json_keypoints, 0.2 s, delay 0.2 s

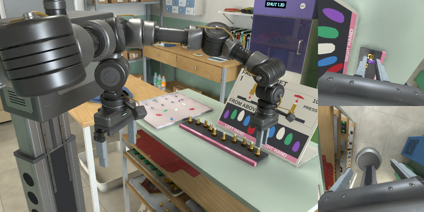R 362 -135 1097, 0 0 -100, 0 -100 0, 110. L 641 375 930, 0 0 -100, -37 -93 0, 24. Base. Camera 754 -617 1489, -45 80 -40, 87 49 -1
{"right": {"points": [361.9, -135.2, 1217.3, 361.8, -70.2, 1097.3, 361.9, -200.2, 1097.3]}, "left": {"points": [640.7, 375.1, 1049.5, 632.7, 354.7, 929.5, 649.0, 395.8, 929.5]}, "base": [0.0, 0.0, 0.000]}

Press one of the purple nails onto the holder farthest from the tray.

{"right": {"points": [361.9, -135.4, 1217.2, 361.9, -70.4, 1097.3, 361.9, -200.4, 1097.2]}, "left": {"points": [639.7, 375.5, 1037.8, 632.7, 357.8, 917.8, 646.8, 393.5, 917.9]}, "base": [0.2, 0.0, 0.000]}
